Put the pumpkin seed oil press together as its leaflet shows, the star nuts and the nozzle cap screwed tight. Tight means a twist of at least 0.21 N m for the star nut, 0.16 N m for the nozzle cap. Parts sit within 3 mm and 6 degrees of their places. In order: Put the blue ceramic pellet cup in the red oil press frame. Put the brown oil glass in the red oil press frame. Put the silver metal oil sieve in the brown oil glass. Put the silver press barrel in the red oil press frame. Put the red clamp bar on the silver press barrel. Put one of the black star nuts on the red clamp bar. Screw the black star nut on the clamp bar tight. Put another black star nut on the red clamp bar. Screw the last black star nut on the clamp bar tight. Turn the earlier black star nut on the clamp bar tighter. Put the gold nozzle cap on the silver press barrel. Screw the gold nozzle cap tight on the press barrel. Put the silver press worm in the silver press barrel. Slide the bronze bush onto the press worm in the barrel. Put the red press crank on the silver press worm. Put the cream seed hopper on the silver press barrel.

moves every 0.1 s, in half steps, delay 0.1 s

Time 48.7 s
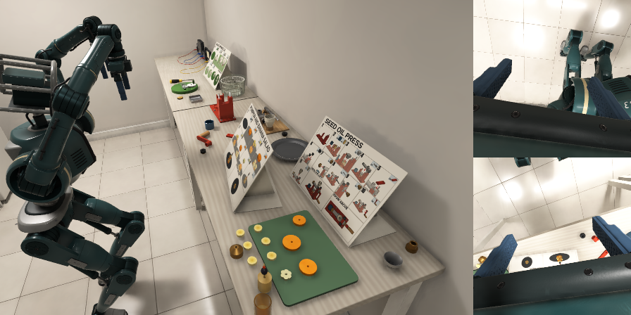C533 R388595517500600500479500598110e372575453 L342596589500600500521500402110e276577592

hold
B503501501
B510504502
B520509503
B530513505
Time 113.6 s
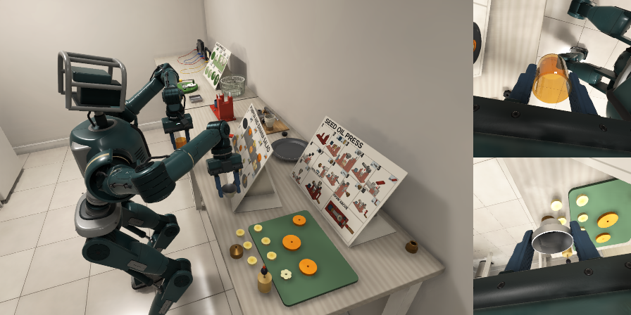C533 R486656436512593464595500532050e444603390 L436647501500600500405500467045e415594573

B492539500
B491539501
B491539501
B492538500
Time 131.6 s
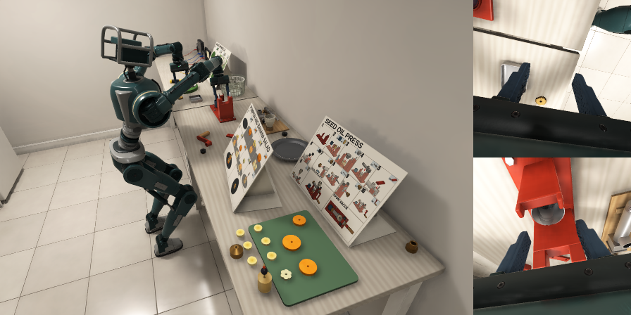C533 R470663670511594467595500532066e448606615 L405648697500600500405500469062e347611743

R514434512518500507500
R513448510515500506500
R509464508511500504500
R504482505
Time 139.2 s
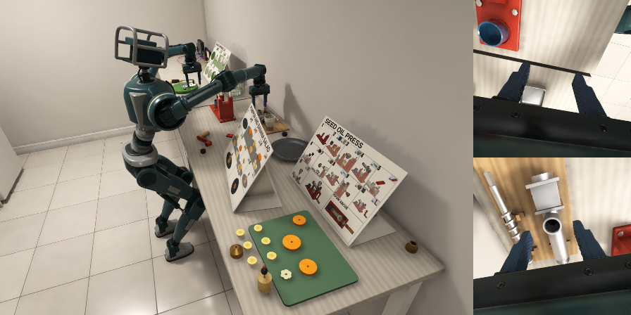C533 R525671644500600500405500468060e483609581 L426648687500600500405500469062e368610732

R498542504
R499552506
R499558506
R500556503
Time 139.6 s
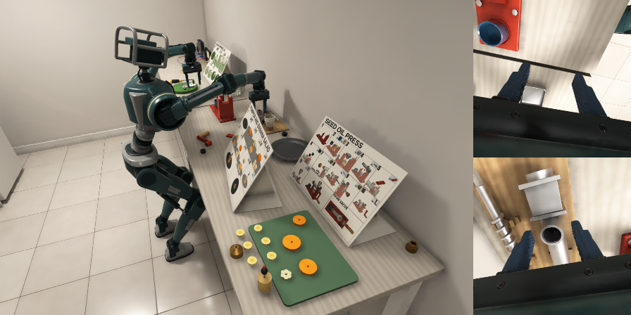C533 R525679645500600500405500468055e484612582 L425648687500600500405500469062e368610732

R500546500
R500532500
R500516500
hold
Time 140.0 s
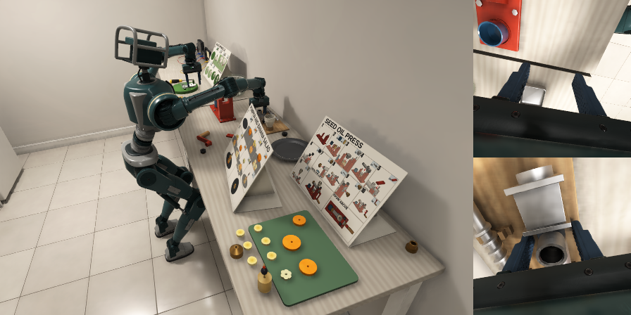C533 R525690645500600500405500468055e485617583 L426648687500600500405500469062e368610732

hold
R500498500500500500460
R500498500500500500460
R500500500500500500460
R500500500500500500460
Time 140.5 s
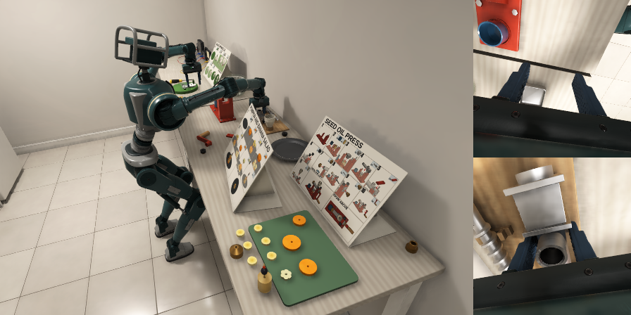C533 R525690645501600500405500468040e485617583 L426648687500600500405500469062e368610732

R500500500500500500464
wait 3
R500494500
R500486500
R500472500
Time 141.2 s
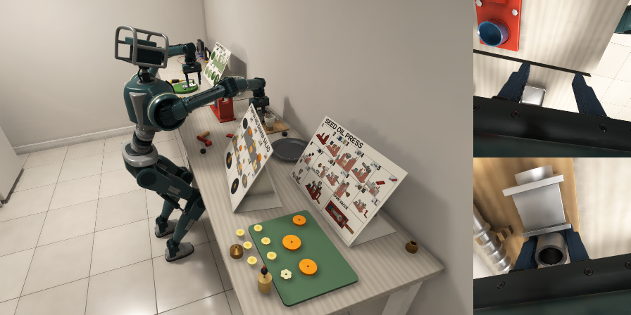C533 R525690645500600500405500468034e485617583 L426648687500600500405500469062e368610732

R501458502
R500460503
R498466501
hold
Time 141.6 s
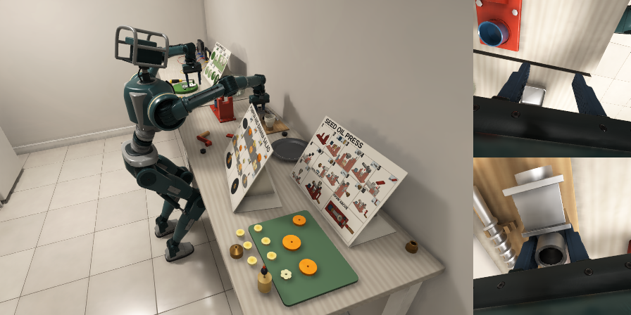C533 R525685645500600500405500468034e484615583 L426648687500600500405500469062e368610732

R500486500
hold
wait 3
R497492500
hold
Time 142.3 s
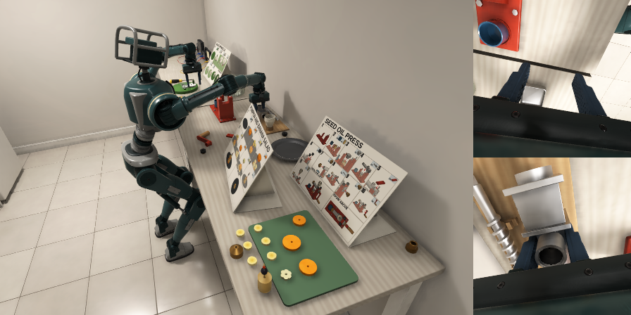C533 R525683645500600500405500468034e484614583 L426648687500600500405500469062e368610732

hold
hold
R497476502
R492458506
R487436510
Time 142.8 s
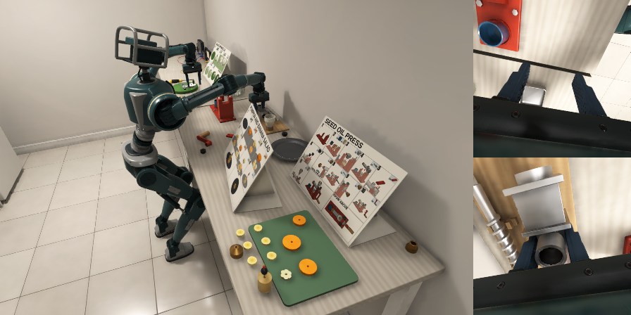C533 R525681645500600499405500468034e484613583 L426648687500600500405500469062e368610732

R484424512
R485416514
R482420513
R478426517
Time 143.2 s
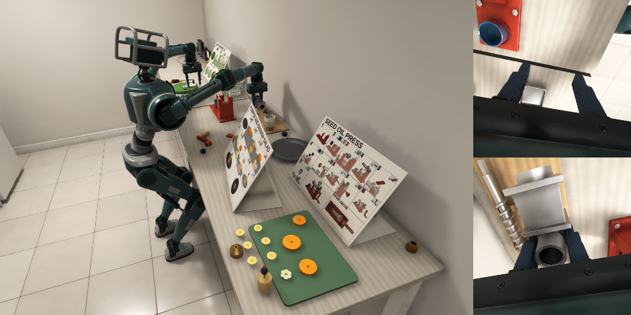C533 R522667648500600500405500468034e481607584 L426648687500600500405500469062e368610732

R470436520
R460446527
R451454531
R444460532
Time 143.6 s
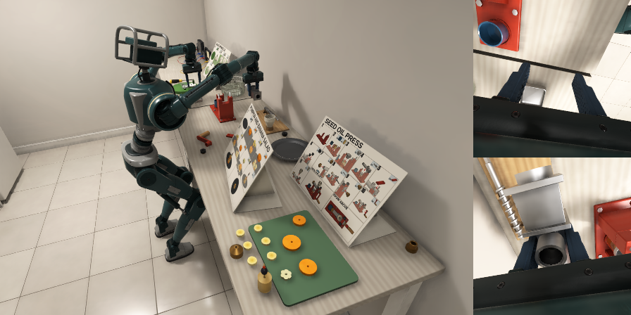C533 R515654653500600500405500468034e477601587 L426648687500600500405500469062e368610732

R439464533
R437464532
R435466531
R434472525
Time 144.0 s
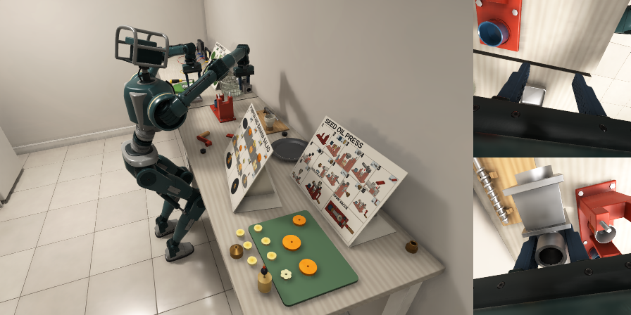C533 R502646660501600500405501468034e473596590 L426648687500600500405500469062e368610732

R430478520
R430488513
R427496509
R430502507
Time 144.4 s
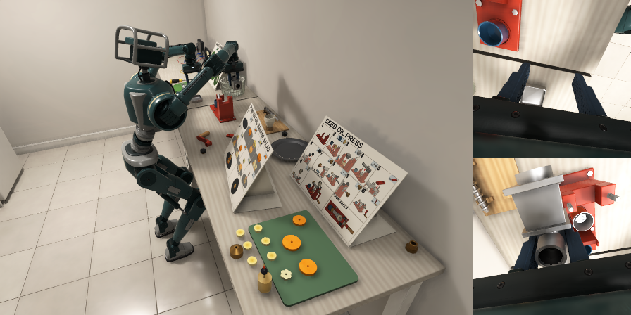C533 R487643665501600500405501468034e469592591 L426648687500600500405500469062e368610732

R436508505
R448522504
R461536504e495500504
R481538502
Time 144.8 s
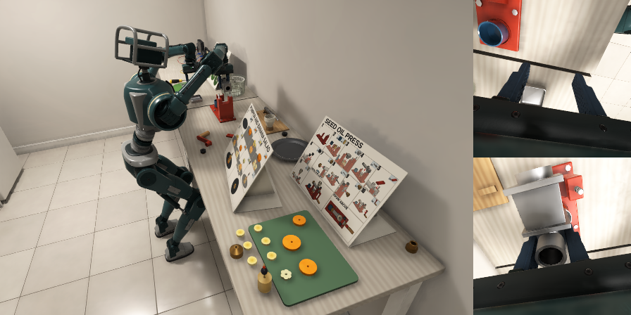C533 R473647666501600500405501468034e467589591 L426648687500600500405500469062e368610732

R494530499
R500514500
R500500500
hold
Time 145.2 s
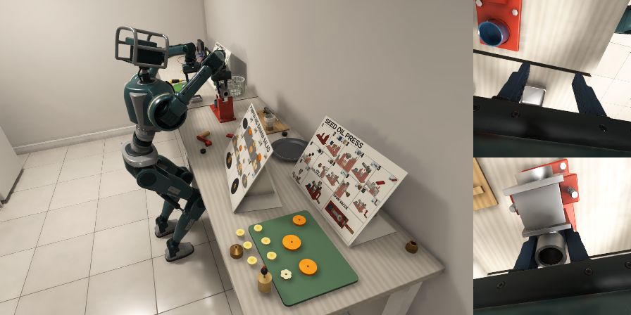C533 R471655666500600500405500468034e467591591 L426648687500600500405500469062e368611732

hold
R499496498
R499498496
R499502496
R499504498
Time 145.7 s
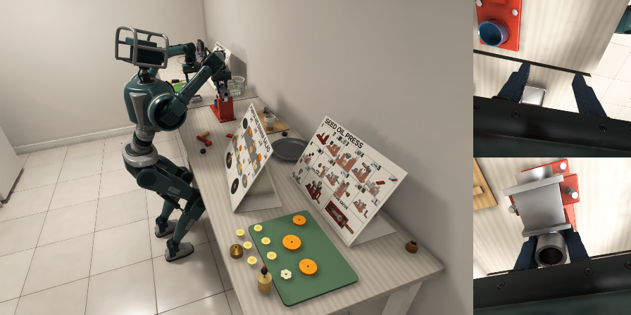C533 R471655666500600500405500468034e468591591 L426648687500600500405500469062e368611732

R497504500
R498504501
R500502500
R499500498
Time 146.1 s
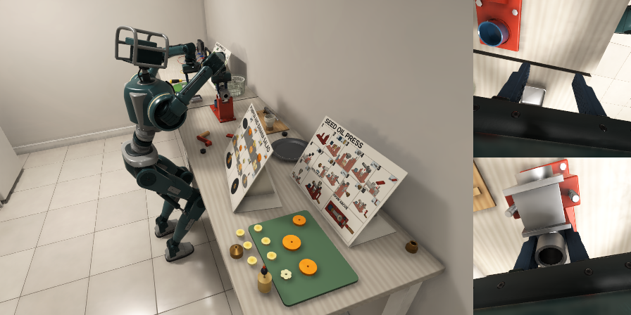C533 R471658666500600500405500468034e468591591 L426648687500600500405500469062e368611732

hold
hold
hold
R499498498
R499502498
